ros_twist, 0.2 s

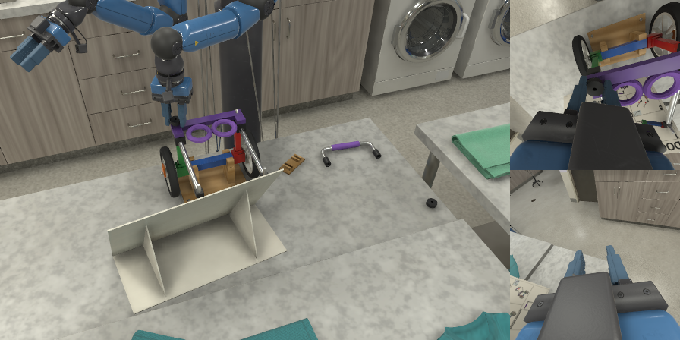R 412 -581 415, 61 -67 -42, -74 -67 0, 40. L 485 -215 263, 0 -1 -100, 23 97 -1, 29. Base. Camera 1556 -111 1062, -73 7 -68, 10 100 0

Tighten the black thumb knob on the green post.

right_twist: {linear: {x: 0.000, y: 0.000, z: 0.000}, angular: {x: 0.00, y: 0.00, z: 0.00}}
right_gripper: {position: 0.040}
left_twist: {linear: {x: 0.000, y: 0.000, z: 0.000}, angular: {x: 0.02, y: -0.01, z: -0.01}}
left_gripper: {position: 0.045}
cmd_vel: {linear: {x: 0.000, y: 0.000}, angular: {z: 0.00}}
